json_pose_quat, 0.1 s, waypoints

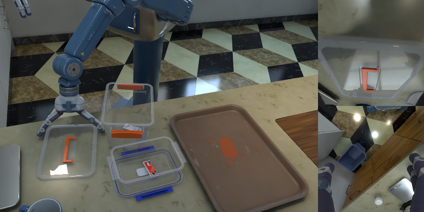R 547 -225 316, 0 0 -100, 0 100 0, 126, tips 0 -75 146, 12 74 147, -12 74 147. L 696 109 6, 28 14 -95, -54 84 -3, 126, tips 0 100 127, 12 -98 131, -12 -100 130. Camera 1188 601 723, -71 -27 -65, -42 90 8
{"right": {"position": [0.547, -0.225, 0.316], "rotation": [0.001, 0.000, -1.000, 0.000], "gripper": 0.126, "thumb": [0.000, -0.075, 0.146], "index": [0.012, 0.074, 0.147], "middle": [-0.012, 0.074, 0.147]}, "left": {"position": [0.696, 0.109, 0.006], "rotation": [0.155, -0.282, 0.946, 0.030], "gripper": 0.126, "thumb": [0.000, 0.100, 0.127], "index": [0.012, -0.098, 0.131], "middle": [-0.012, -0.100, 0.130]}}

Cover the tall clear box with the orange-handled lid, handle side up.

{"left": {"position": [0.741, 0.141, 0.006], "rotation": [0.123, -0.281, 0.951, 0.025], "index": [0.012, -0.100, 0.130]}}
